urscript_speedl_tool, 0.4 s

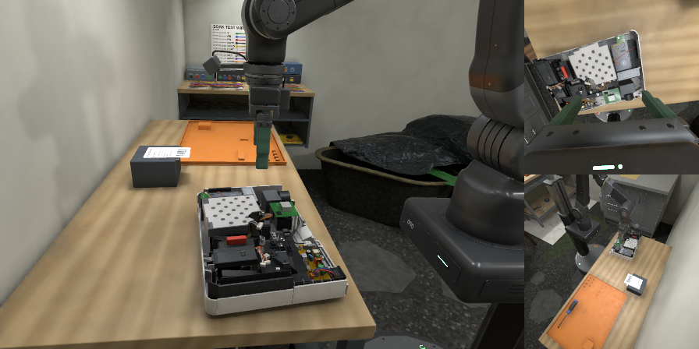R 6 198 551, 0 100 0, -6 0 100, 110. Camera 379, 2 41 91, 100 -5 0

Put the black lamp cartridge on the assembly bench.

speedl(in_tool([-0.001, -0.032, 0.000, 0.00, 0.00, 0.00]), a=5)
rq_move(0)
